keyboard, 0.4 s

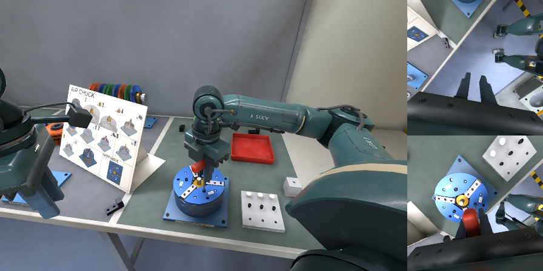R 3 375 359, -3 100 -2, 71 0 -70, 17. L -248 262 188, 0 100 0, 37 0 -93, 22. Base. Head -37 34. Camera 522, 0 57 82, 100 0 0

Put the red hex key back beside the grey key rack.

R> r7 q4 x17
